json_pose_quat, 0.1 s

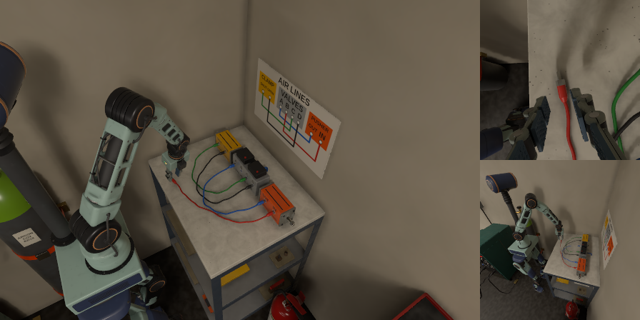R 350 296 926, -7 29 -96, 97 23 -1, 32. Base. Camera 132 -599 1947, 37 59 -72, 86 -51 2
{"arm": {"position": [0.350, 0.296, 0.926], "rotation": [0.119, -0.613, -0.776, -0.090], "gripper": 0.032}, "base": [0.000, 0.000, 0.000]}

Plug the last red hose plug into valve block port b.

{"arm": {"position": [0.350, 0.305, 0.900], "rotation": [0.118, -0.615, -0.774, -0.090]}}
